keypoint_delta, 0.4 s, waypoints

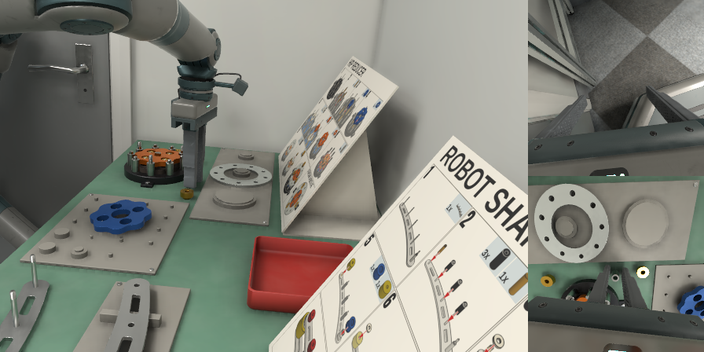R -115 348 895, 0 100 0, -22 0 -98, 26. L -389 920 1063, 44 89 -12, -25 -1 -97, 128. Camera 1218, 3 35 94, 100 -8 0

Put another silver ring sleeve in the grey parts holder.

R500481500500499501500499501 L499500500501500500501500500
